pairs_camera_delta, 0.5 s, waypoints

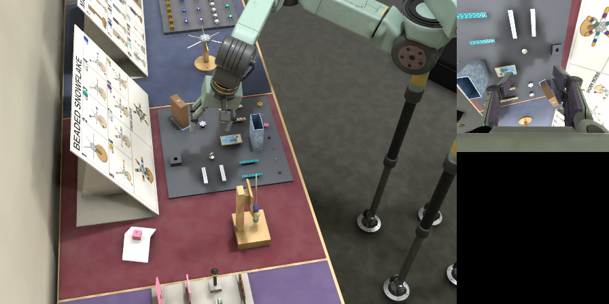R -44 -69 1387, -23 54 81, -97 -7 -24, 72. Base. Camera 1110, 0 -66 -75

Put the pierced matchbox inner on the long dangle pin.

position x=-47 y=-47 z=+38 rotation rx=-7.5 ry=+25.6 rz=+22.3 | base forward=+0 left=+0 turn_left=+0.0
